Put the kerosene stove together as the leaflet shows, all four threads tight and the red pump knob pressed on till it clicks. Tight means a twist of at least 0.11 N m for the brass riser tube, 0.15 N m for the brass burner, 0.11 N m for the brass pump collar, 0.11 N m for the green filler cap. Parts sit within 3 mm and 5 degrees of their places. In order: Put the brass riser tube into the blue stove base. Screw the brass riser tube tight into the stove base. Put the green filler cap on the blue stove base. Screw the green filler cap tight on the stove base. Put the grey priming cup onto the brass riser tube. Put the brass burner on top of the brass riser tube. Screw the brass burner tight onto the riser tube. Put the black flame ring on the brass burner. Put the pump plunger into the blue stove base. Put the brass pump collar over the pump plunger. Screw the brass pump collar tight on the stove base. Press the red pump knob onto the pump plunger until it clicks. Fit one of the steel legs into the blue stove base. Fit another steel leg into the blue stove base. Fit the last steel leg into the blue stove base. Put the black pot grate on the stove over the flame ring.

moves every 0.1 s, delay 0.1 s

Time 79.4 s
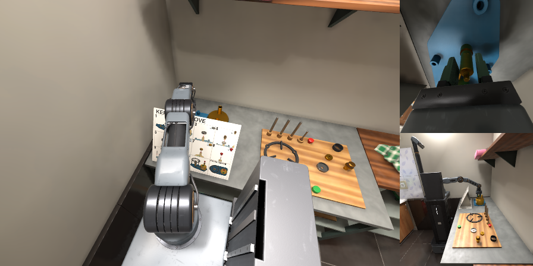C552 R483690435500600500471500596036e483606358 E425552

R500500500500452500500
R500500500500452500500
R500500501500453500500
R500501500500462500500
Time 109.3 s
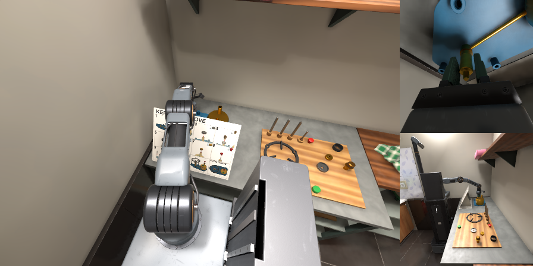C552 R484690436500600500572500430040e484607358 E425552

hold
hold
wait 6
R500501500
hold
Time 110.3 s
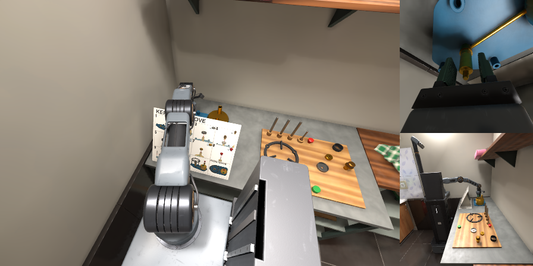C552 R484690436500600500572500430046e484607358 E425552

hold
hold
R500487500500500500520
R501474499
R505468498
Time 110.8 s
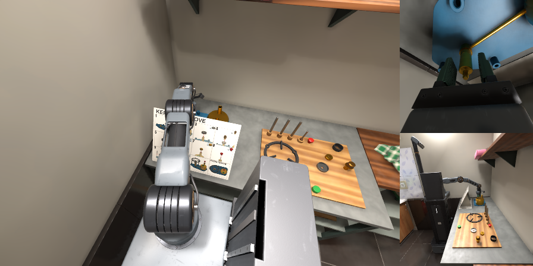C552 R484687435500600500572500430046e484602357 E425552

R509469496500499500500
R515467495500496500500
R521466492500494500500
R525466490499493500500
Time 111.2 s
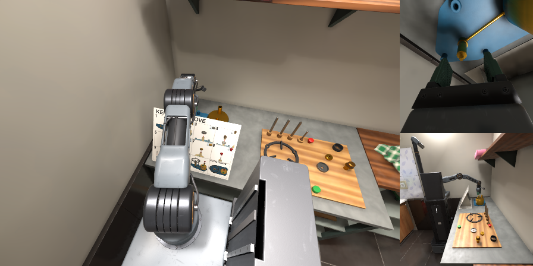C552 R489673434500600500574500433066e487589354 E425552

R527468489499493500500
R529471488500493500500
R531475487500493500500
R534482486500491500500
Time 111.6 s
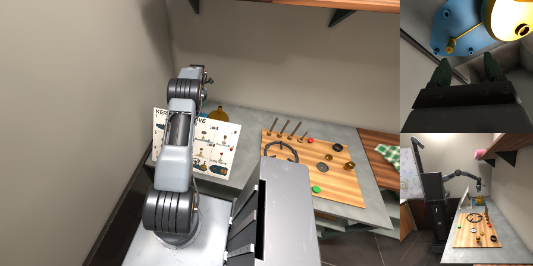C552 R502659429500600500581501442066e493577349 E425552

R535488485499490500500
R537492485499490499500
R537495485500489499500
R533497486500490500500
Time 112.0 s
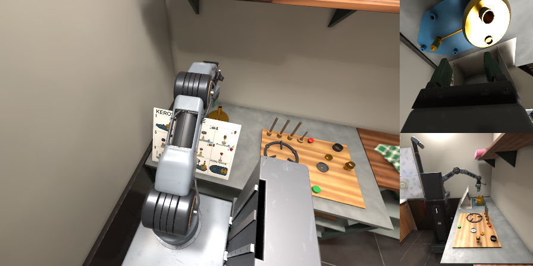C552 R517654422500600500589500455066e500572345 E425552

R529497488500493500500
R523497492500495500500
R517498494500496500500
R510499496
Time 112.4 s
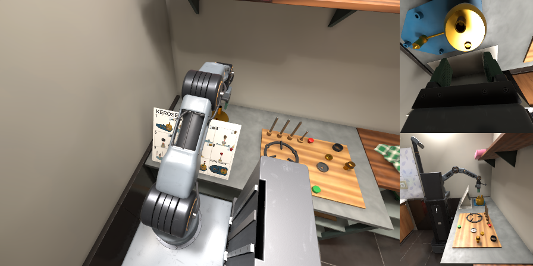C552 R529653417500600500593501465066e505571343 E425552

hold
hold
hold
hold
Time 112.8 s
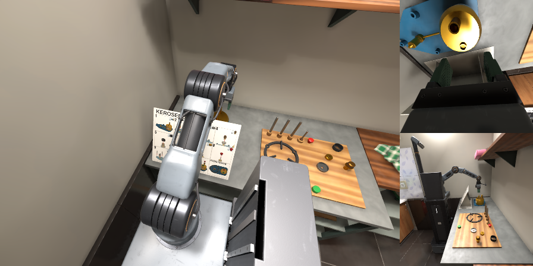C552 R531653417500600500594500465066e505571343 E425552

R499500499
B494498500
B484498500
B471499494
B460500482
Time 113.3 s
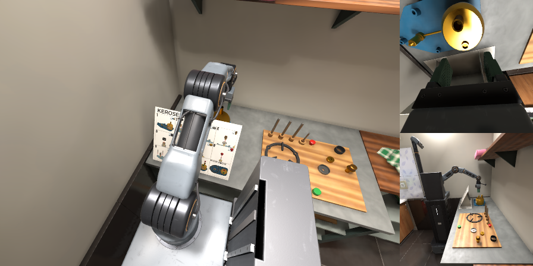C552 R531653416500600500594500465066e506570342 E425552

B448501474
R501500500 B437503466
B426505456
R502500500 B418507448
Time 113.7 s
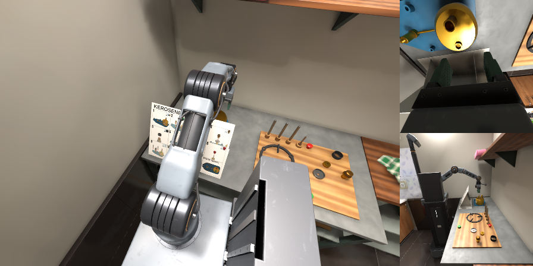C552 R531653416500600500594500465066e508570342 E425552

B412509442
B410511440
B412512443
B418511450
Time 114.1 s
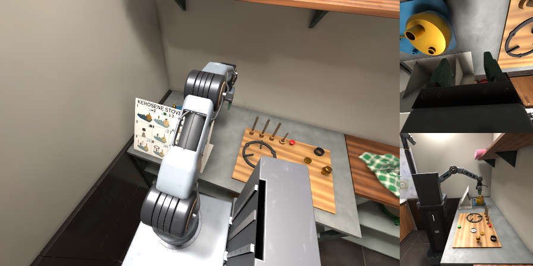C552 R531652417500600500594500465066e509570342 E425552

B427511462
R501505506499500500500 B441510471
B455509482
R501510514 B470508492
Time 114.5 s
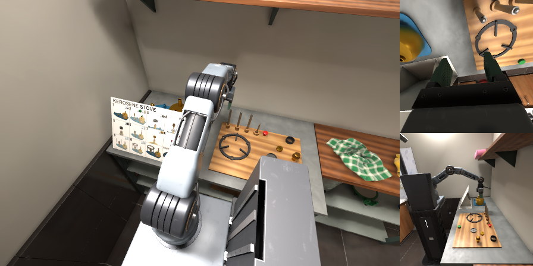C550 R532650423500600501594500465066e510576356 E425552

R502510518
R504507521
R508492531
R513480537508500497500
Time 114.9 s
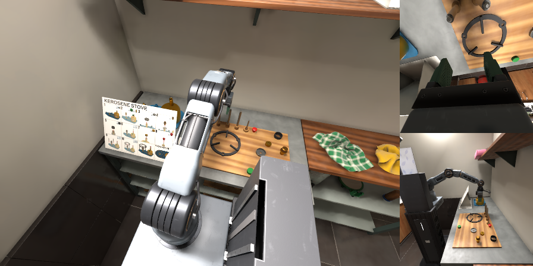C550 R532657423498600494594500465066e510582361 E425552

R514470539511500496500
R511463533512500496500
R506472515
R498495492500500500500
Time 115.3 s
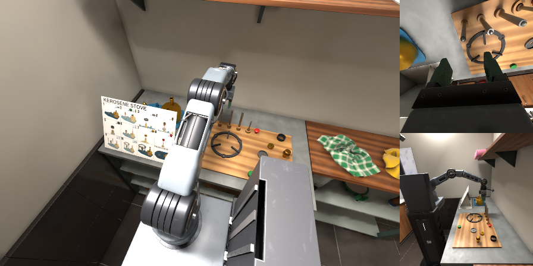C551 R533650426501600504594500465066e507577349 E425552

R494509480496500501500
R495506484497500501500
R499488496502500499500 B499500501
R501488503503500499500
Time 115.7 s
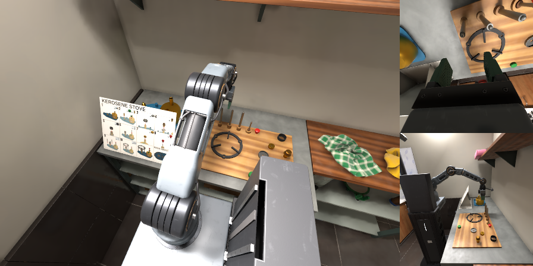C551 R531651419500600501594500465066e506571346 E425552

R500498504
hold
hold
hold
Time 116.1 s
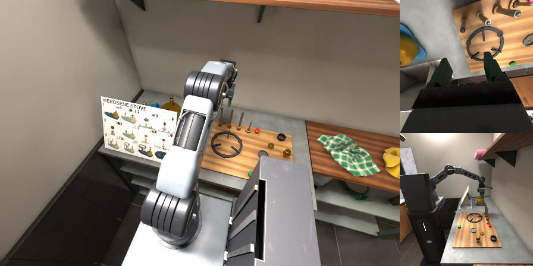C551 R532648422501600504594500465066e507572349 E425552

hold
R502502502
hold
R501500501
